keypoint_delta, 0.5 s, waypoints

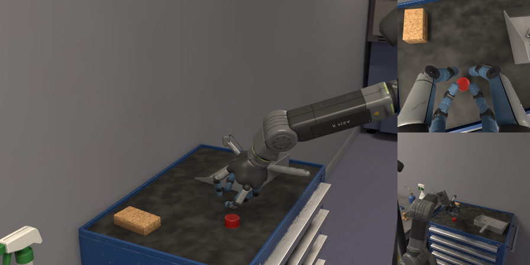R 68 596 1195, -43 82 37, 90 41 15, 35, tips 0 -25 147, 25 0 147, 0 26 146, -26 0 147. Camera 677, -1 33 94, 100 2 0

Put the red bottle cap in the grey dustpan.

R496508500484494499516507504t500489500i511500500m500511500r489500500
